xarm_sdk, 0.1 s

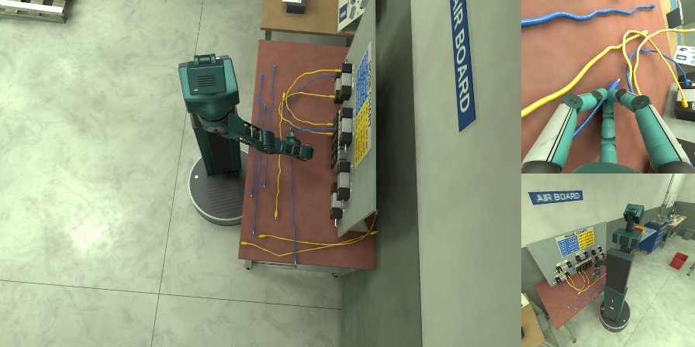R -11 390 18, -77 18 -61, -11 91 40, 1, tips 0 -10 154, 6 3 152, -9 5 154. Base. Camera 805 -21 2122, -29 9 -95, 22 98 3
arm.set_servo_cartesian([-11.3, 390.0, 18.2, 147.1, -43.1, -149.4])
arm.set_gripper_position(6)
arm.move_thumb(0.0, -9.7, 153.9)
arm.move_index(5.5, 3.2, 152.3)
arm.move_middle(-8.9, 5.2, 154.3)
base.move(0.0, 0.0, 0.0)

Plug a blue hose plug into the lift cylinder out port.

arm.set_servo_cartesian([-11.5, 390.2, 16.4, 147.4, -42.9, -149.7])
arm.set_gripper_position(0)
arm.move_thumb(0.0, -0.9, 149.9)
arm.move_index(-2.0, -1.5, 147.8)
arm.move_middle(2.1, -1.3, 148.3)
